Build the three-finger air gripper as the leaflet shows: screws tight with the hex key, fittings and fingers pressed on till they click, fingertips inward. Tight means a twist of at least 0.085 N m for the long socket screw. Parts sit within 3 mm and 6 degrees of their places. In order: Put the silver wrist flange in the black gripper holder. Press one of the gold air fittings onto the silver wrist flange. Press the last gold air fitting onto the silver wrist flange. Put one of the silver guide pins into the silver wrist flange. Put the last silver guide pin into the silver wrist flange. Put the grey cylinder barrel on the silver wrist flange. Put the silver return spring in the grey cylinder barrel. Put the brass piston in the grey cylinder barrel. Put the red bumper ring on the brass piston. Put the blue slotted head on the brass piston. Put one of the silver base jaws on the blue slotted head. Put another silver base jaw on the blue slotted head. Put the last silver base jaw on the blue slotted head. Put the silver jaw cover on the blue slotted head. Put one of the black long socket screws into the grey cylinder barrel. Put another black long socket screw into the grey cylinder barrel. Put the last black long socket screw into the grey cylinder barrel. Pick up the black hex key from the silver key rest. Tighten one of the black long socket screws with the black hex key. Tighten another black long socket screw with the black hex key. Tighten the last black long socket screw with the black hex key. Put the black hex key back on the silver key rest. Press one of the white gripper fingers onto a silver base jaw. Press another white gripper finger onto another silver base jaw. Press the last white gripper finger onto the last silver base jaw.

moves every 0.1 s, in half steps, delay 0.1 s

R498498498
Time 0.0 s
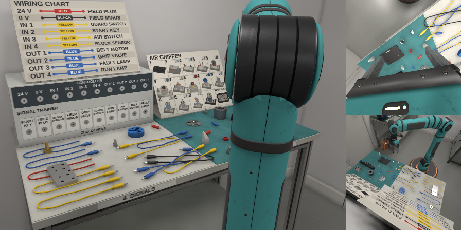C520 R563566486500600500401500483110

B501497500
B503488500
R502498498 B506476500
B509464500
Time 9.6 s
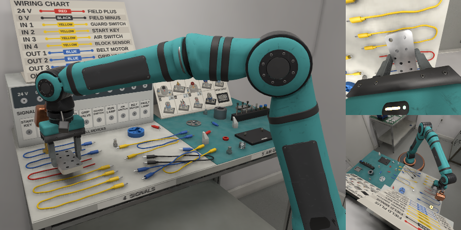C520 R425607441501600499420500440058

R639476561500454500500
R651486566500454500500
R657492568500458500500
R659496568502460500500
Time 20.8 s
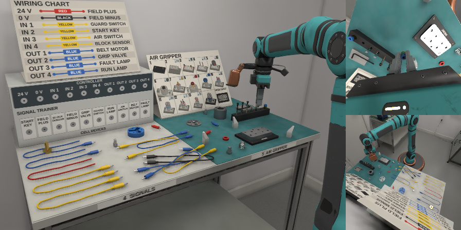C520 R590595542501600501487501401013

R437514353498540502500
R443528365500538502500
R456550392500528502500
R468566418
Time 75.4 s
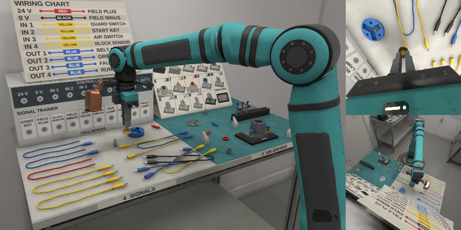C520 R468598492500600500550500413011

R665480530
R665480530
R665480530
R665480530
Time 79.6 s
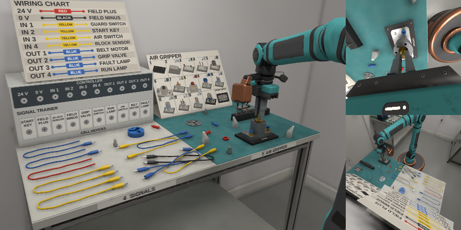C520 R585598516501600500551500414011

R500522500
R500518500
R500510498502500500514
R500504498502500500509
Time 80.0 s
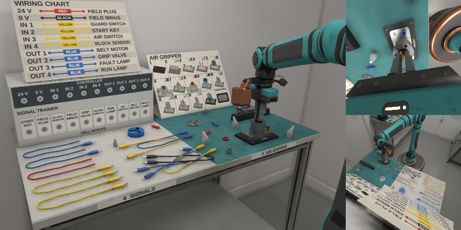C520 R585601516500600500550500413023

hold
hold
hold
hold
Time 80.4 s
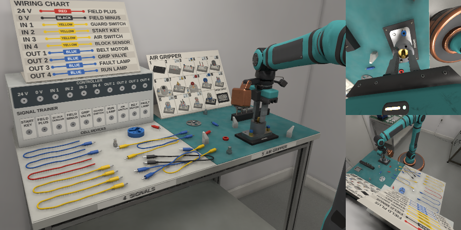C520 R585601516500600500550500413020

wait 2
R500484498
R494472498
R472464493
R443470485500500500518
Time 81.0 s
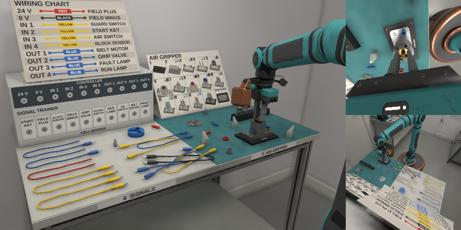C520 R584599516500600500550500413020

R411496477
R389524472
R381550474
R385560474
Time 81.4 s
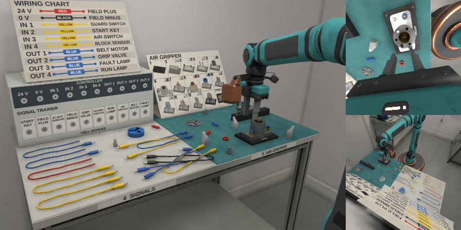C520 R571599512501600500550500413038

R403564479
R425564482
R453554488
R476542493
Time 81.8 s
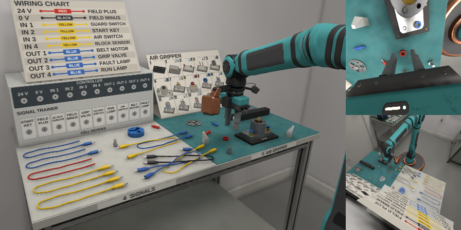C520 R556608510501600500550500413038

R490524495
R498510498
hold
hold
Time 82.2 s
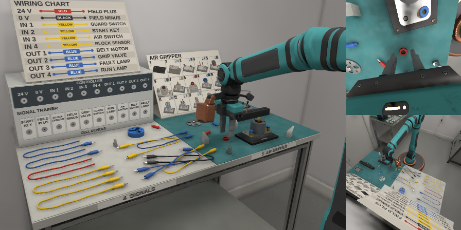C520 R553614509500600500550500413038

hold
R500506498
R500514498
R500520500
R500520500
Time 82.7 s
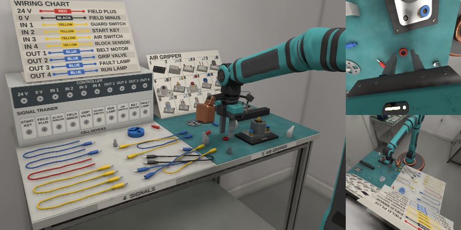C520 R553615509500600500550500413038

R500516500
R500510498500500500474
hold
hold
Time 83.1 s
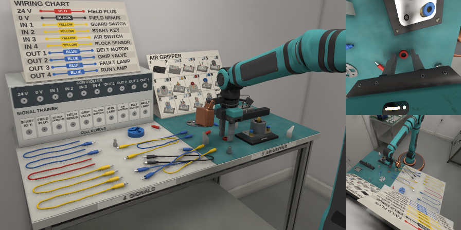C520 R553618509500600500550500413034

hold
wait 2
R504480498
R508462500
R522444503
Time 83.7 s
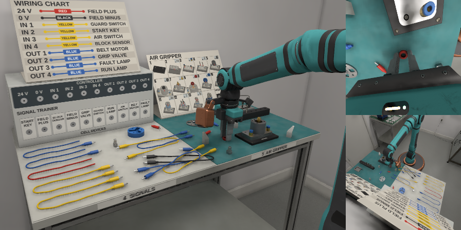C520 R553618509500600500550500413023

R534440504
R530454504
hold
R508490500
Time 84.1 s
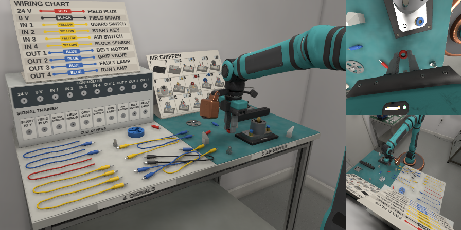C520 R557609510500600500550500413023

hold
R502498498
hold
R510490501
R526476503
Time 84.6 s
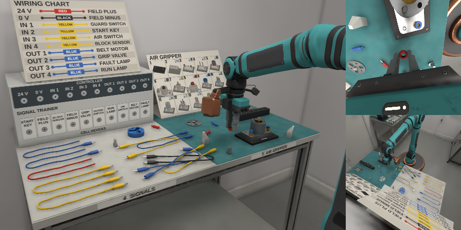C520 R558608510500600500550500413023

R550458509
R573444514
R591434519
R601434521
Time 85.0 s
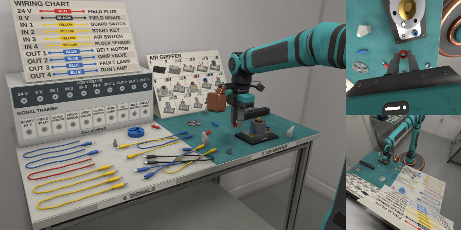C520 R566602512500600500550500413023

R599444521
R589464519
R567486513
R542504506
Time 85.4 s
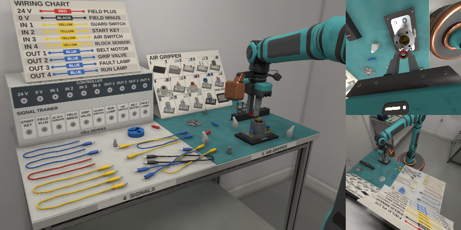C520 R581594515499600500550500413023

R520510501500498498500
R506508498
hold
hold
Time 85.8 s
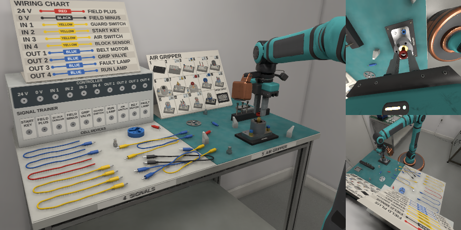C520 R585596516500600500551500414023

hold
R500502498
R500506498502502502500
R500508498
R500508498
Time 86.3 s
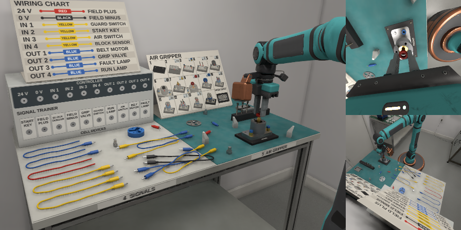C520 R585596516500600500550500414023

R500508498500500500500
R500508498
hold
hold
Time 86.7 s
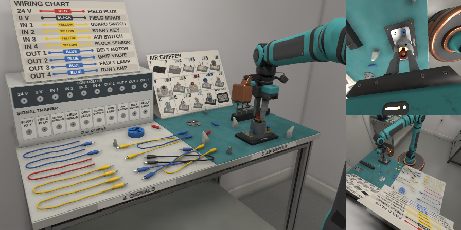C520 R585598516500600500550500413023

hold
hold
R500504498
R500510498
R500516498
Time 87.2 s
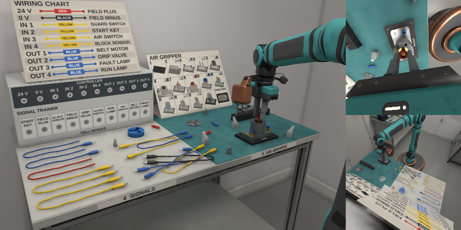C520 R585599516500600500550500414023

R500516498
R500512498
R500508498500500500514
R502502498500500500509
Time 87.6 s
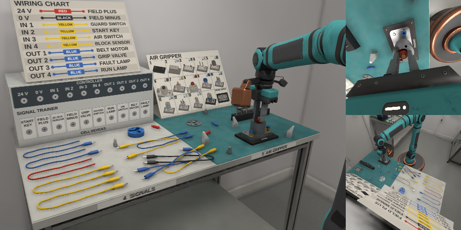C520 R585602516500600500550500414024

hold
hold
R500498498
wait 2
R500482500
R494466500
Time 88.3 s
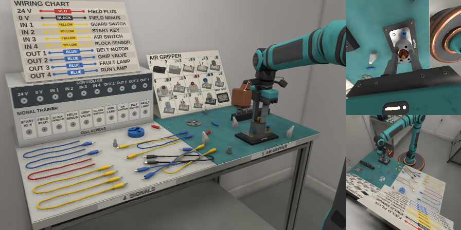C520 R585602516500600500550500414032

R464456500
R426460500500500500540
R386474500500500500540
R360488501500500500536
